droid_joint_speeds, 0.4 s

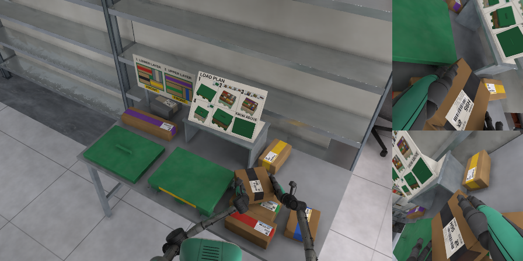R joints 81 41 -44 74 99 -47 60, 752 -137 173, 6 98 -21, 93 -13 -35, 32, tips 56 104 74, 27 146 93, 4 155 99, -18 147 95, -40 124 84. L joints 84 -1 -52 78 5 -80 154, 749 -95 176, 72 -62 -31, -43 -76 49, 30, tips 56 -104 74, 26 -144 96, 3 -154 101, -19 -146 97, -41 -123 84. Torso joints 79. Base. Camera -373 -128 1643, 69 20 -70, 25 -97 -3

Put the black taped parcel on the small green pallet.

[0.27, -0.24, 0.01, -0.25, 0.10, -0.34, -0.19, 0.82, 0.000, 0.000, 0.000, 0.000, -0.006, 0.007, 0.000, -0.004, 0.005, 0.002, -0.009, 0.007, 0.000, -0.003, 0.003, 0.10, 0.05, 0.05, 0.19, -0.13, -0.38, 0.17, 0.84, 0.000, 0.000, 0.000, 0.000, 0.001, 0.003, 0.002, 0.001, 0.002, 0.000, 0.003, 0.002, 0.000, 0.000, 0.000, 0.001, 0.000, 0.000, 0.000]
